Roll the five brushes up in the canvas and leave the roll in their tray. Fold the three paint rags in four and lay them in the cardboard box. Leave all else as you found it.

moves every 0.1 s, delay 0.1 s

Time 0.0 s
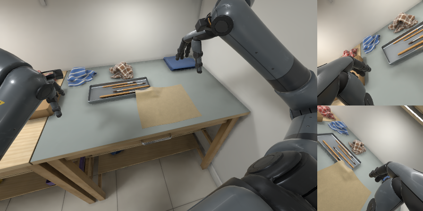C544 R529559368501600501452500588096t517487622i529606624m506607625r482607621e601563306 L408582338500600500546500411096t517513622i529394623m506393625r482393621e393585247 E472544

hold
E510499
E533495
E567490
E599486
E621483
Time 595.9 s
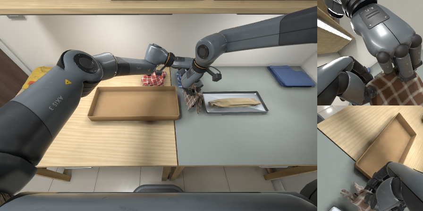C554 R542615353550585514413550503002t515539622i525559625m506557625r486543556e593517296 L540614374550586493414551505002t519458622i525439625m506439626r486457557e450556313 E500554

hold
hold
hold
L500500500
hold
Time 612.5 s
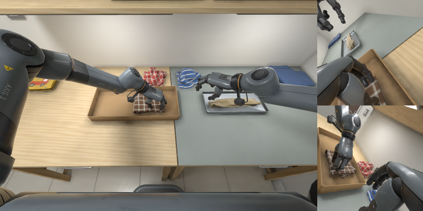C554 R553616351483597519430475567050t517514624i527580625m506580624r487540566e624538261 L496647354500600499400500501033t516477623i526428625m506428624r487460567e423543310 E500554

L503510499
L500507500
L500507500
L500509499t501498501i500502500m500501501
L499508499t501493499i500504499m500502500r500500499
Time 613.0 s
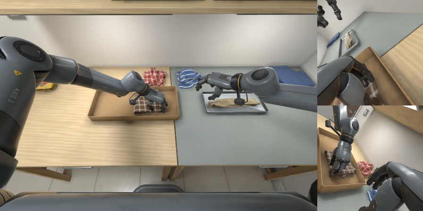C554 R553615352483597519430475567050t517514624i527580625m506580624r487540566e624538261 L497650354500600500400500501034t516479623i526428625m506429624r487460567e424547311 E500554

Lt502483496i499508498m500506498r500500497
L497508500t503471492i499513497m500512496
Lt504467488i499515496m500514495r500500497
L498506499t503472489i499513497m500514496r500500497
L498506499i499511497m500512497r500500497
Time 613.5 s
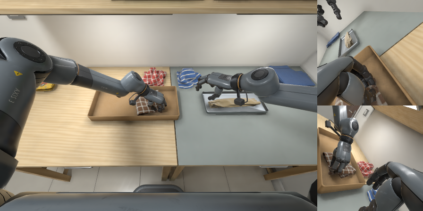C554 R553616352483597519430475567050t517514624i527580625m506580624r487540566e624538261 L496651354500600500400500501005t518459619i525439622m506438621r487460563e424547311 E500554

L497505499t502481492r500500497
L496506499t502482493i499511497r500500497
L495506499t501485494i499510497m500510497
L495506499t501486494r500499498
L495506500t501486495i499510497m500510498r500499498
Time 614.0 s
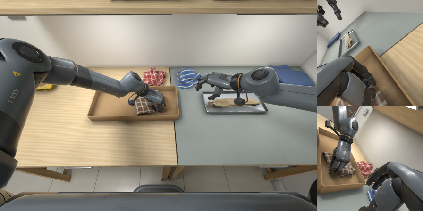C554 R553615352483597519430475567050t517514624i527580625m506580624r487540566e624538261 L495651354501600500400501501003t518459620i525440623m506439622r487459559e423548311 E500554

L494506500t502482492i499512496m500512496
Lt503476488i499516494m500515494r500499499
L494507499t503475488i499517494m500516494
L494507499t503474487r500499499
L494507499i499517493m500516493
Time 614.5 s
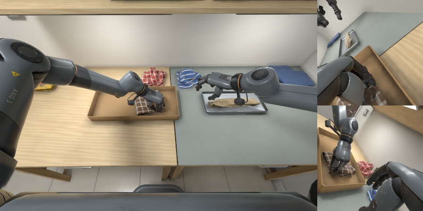C554 R553616352483597519430475567050t517514624i527580625m506580624r487540566e624538261 L495651354501600500400501501002t518459621i525441624m506440623r487458557e422548311 E500554

L494507499t503473486i499518493m500517493
L494507499
hold
Lt503472485i498518492
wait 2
L495502500500500503500
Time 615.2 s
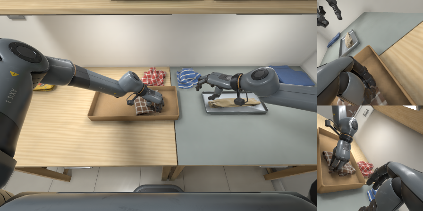C554 R553615352483597519430475567050t517514624i527580625m506580624r487540566e624538261 L494650354501600500400501501002t518459621i525441624m506441623r486457556e421547310 E500554

L494496500500500504500
L494491500499500504500m500517492
L495488500499500505500
L497486500500500505500i498518492
L497486500500500504500
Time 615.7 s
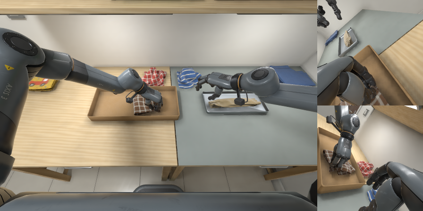C554 R553616351483597519430475567050t517514624i527580625m506580624r487540566e624538261 L492647353495600500400495501001t518459621i525441624m506442624r486457556e423541310 E500554

L495486500500500505500
L493486500500500506500
L492485500500500506500
L492485500500500506500
L492485500500500506500e501486497
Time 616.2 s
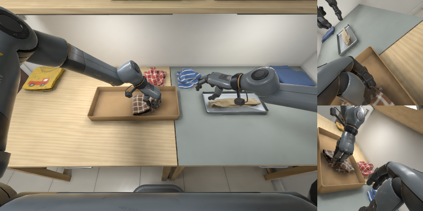C554 R553616351483597519430475567050t517514624i527580625m506580624r487540566e624538261 L489639354486599500401486501001t518459621i525441624m506442624r486457556e426531310 E500554

L492486500500500506500e499489497
L492486500499500506500e500489497
L492487500499500506500e502488497
L495492500e501493498
hold
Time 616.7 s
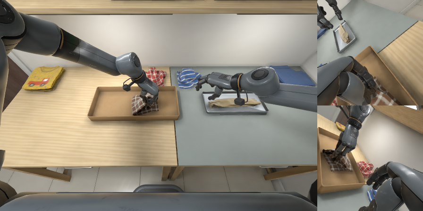C554 R553615351483597519430475567050t517514624i527580625m506580624r487540566e624538261 L484632353475597500403475501001t518459621i525441624m506442624r486457556e427524308 E500554

hold
L500500500
hold
hold
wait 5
L502499500500500495500e485509498
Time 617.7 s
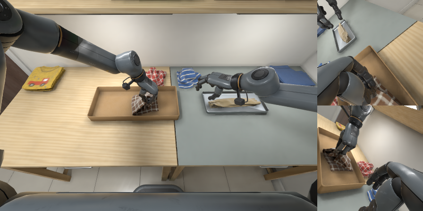C554 R553615351483597519430475567050t517514624i527580625m506580624r487540566e624538261 L484631354475597500403475501001t518459621i525442624m506442624r486457556e427523308 E500554

L503498500500500489500e472519496
L501498502500500486500
L500498502500500486500
L502498502500500486500
L503499501500500487500t503471485
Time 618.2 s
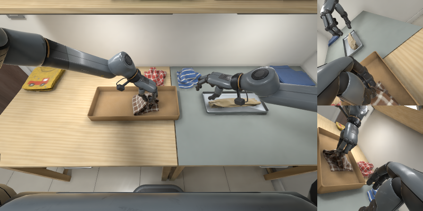C554 R553615351483597519430475567050t517514624i527580625m506580624r487540566e624538261 L486630354495600500400495501001t518459621i525441624m506442624r486457556e416531306 E500554

L503499502500500487500i498519492
L502499502500500486500
L501501502500500486500m500517491
L501502502500500486500
L503502502500500486500
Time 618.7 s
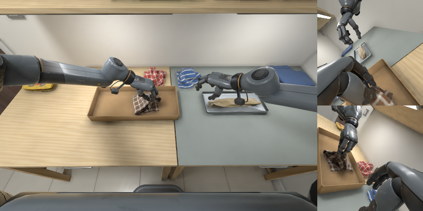C554 R553615351483597519430475567050t517514624i527580625m506580624r487540566e624538261 L487630355519598499402519501000t518458621i525441625m506442624r486457556e406544302 E500554

L503502502500500486500
L503503502500500485500
L503504502500499485500
L504503501500499486500
L503502501500500487500
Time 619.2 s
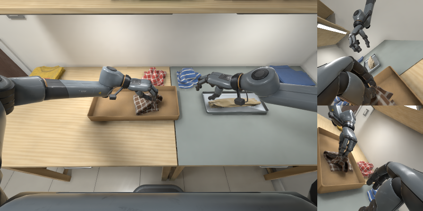C554 R553615351483597519430475567050t517514624i527580625m506580624r487540566e624538261 L490631356545590499410545500000t518458621i525441625m506442624r486457556e401558298 E500554

L502501501500500492500
hold
L501500500501500499500
hold
hold
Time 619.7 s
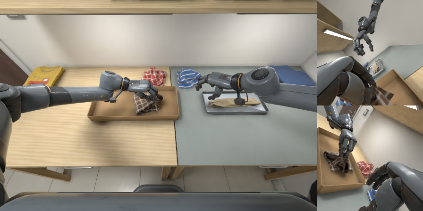C554 R553615351483597519430475567050t517514624i527580625m506580624r487540566e624538261 L491632357553585500415553501000t518458621i525441625m506441625r486457556e401564297 E500554

hold
hold
L498500506
L496500513
L496501516
L496502515
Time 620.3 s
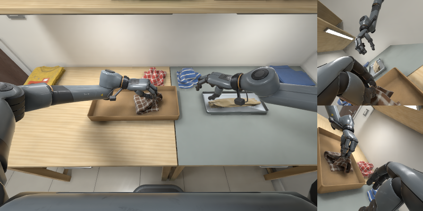C554 R553615351483597519430475567050t517514624i527580625m506580624r487540566e624538261 L490632360553585500415553501000t518458621i525441625m506441625r486457556e403565298 E500554

L496502515
L495502514
L497505509
L498508504
L499510501
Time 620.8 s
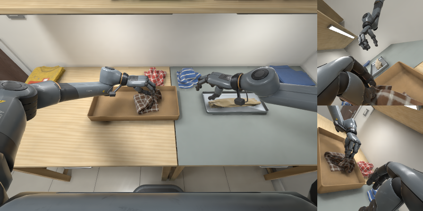C554 R553615351483597519430475567050t517514624i527580625m506580624r487540566e624538261 L488634367553585500415553501000t518458621i525441625m506441625r486457556e408567300 E500554

L498510500
L499508496
L500507493
L500506491
L500506491
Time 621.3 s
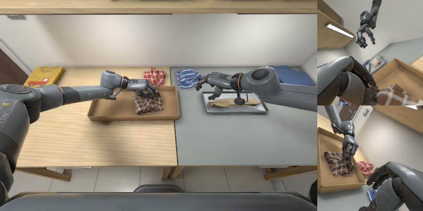C554 R553615351483597519430475567050t517514624i527580625m506580624r487540566e624538261 L487639365553585500415553501000t518458621i525441625m506441625r486457556e409570300 E500554

L500506492
L500505492
L499503495
hold
hold
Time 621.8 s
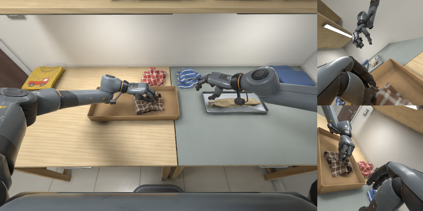C554 R553615351483597519430475567050t517514624i527580625m506580624r487540566e624538261 L487641361553585500415553501000t518458621i525441625m506441625r486457556e406570298 E500554

hold
L504500497
L508501495
L510502494
L510502494
L509502494
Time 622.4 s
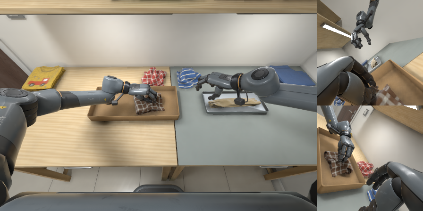C554 R553615351483597519430475567050t517514624i527580625m506580624r487540566e624538261 L490642360553585500415553501000t518458621i525441625m506441625r486457556e406571298 E500554

L508502495
L507505496
L506508496
L505510497
L504510497
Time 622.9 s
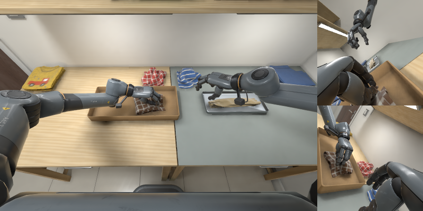C554 R553615351483597519430475567050t517514624i527580625m506580624r487540566e624538261 L494644357553585500415553501000t518458621i525441625m506441625r486457556e407573298 E500554

L504510497
L504509498
L502506499
hold
hold
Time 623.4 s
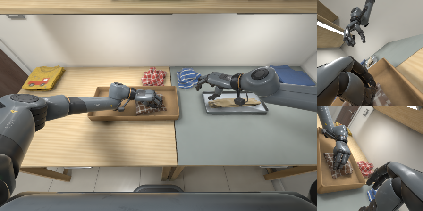C554 R553615351483597519430475567050t517514624i527580625m506580624r487540566e624538261 L496649356553585500415553501000t518458621i525441625m506441625r486457556e409576298 E500554

hold
L500500500500500501500t503475488i499518493m500516492r500500501
L501499500500500503500t501488495i499510496m500509495r500501504
L501499499499500503500t499507501i500498499m500498499r500503507
L501499499499500503500t499509502i500499500m500498500r500501506
L500499500500500503500t499516502i501493500m500493500r500500506
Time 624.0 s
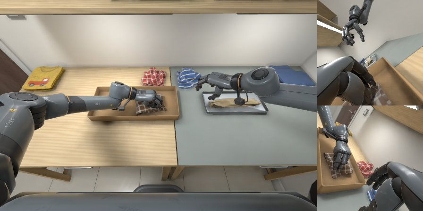C554 R553615351483597519430475567050t517514624i527580625m506580624r487540566e624538261 L496648356551586499414551501002t518459621i525440625m506441624r487459560e409575298 E500554

L500498501500500503500t499512502i500496500m500495500r500500504
L499494500500500503500t499516501i501492500m500492500
L499489500500500503500t499512501i500498500m500498500
L499485501500500502500t499515500i501493500m500494500
L499485500500500502500t500509500i500497500m500498500
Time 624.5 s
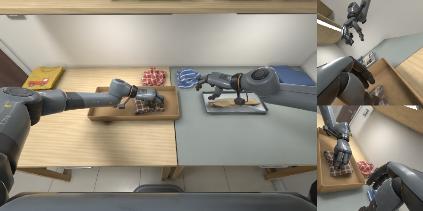C554 R553615351483597519430475567050t517514624i527580625m506580624r487540566e624538261 L496646356546589499411546501029t517477623i525432625m506432624r487460566e408570299 E500554

L498485500500500502500t500504500i501493500m500493500
L497485500500500502500t500497500i500496500m500496500
L488484501500498502500t500497500i500496500m500495500
L478485500500496502500t500499500i500497500m500497500e483481493
L472485500500494502500
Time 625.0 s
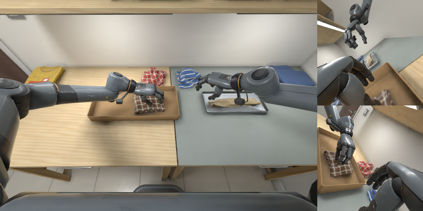C554 R553615351483597519430475567050t517514624i527580625m506580624r487540566e624538261 L493638356542591500409542499041t516483623i526425625m506425624r487460566e404563299 E500554

L472485500500494502500t500501500i500498500m500498500
L473485500499494502500
L475484500499494502500t500502500i500498500m500498500
L475485499500495502500i500499500m500499500
L474485499500495502500i500498500m500499500
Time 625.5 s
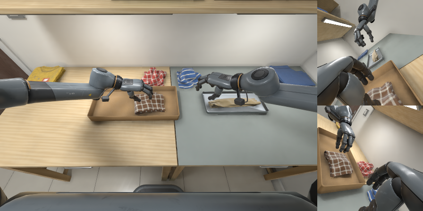C554 R553615351483597519430475567050t517514624i527580625m506580624r487540566e624538261 L479630356538592504408539489045t516484623i526422625m506422624r487460566e394554292 E500554

L473485500499494502500i500499500m500499500
L474484500499494502500t500502500i500498500m500498500
L474484500500495502500i500499500
L476486500500495501500
L485491501
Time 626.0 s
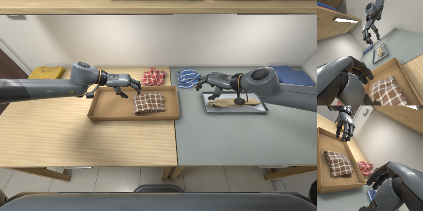C554 R553615351483597519430475567050t517514624i527580625m506580624r487540566e624538261 L465621356534594508409535479050t516486623i527420625m506420624r487460566e386546284 E500554

hold
L499500501
hold
R500501501500501500500
R499504508501504501500
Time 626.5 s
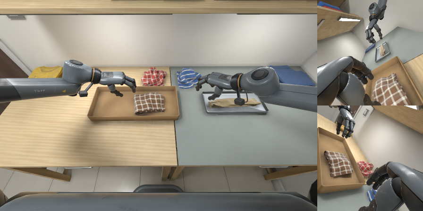C554 R553616351483597519430475567050t517514624i527580625m506580624r487540566e624538261 L460619357534594509409535477050t516487623i527420625m506420624r487460566e384544281 E500554

R498508516502508502500
R498510521503510501500
R499511522503510501500
R498511521503510501500
R498511520503511501500
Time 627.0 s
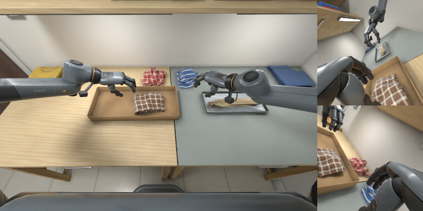C554 R552620360484596524441471575050t517514624i527580625m506580624r487540566e622541266 L460619357534594509409535477050t516487623i527420625m506420624r487460566e384544281 E500554

R498510520503510501500
R499511520503510501500
R499512521503510501500
R498511521503510501500
R498511520503511501500
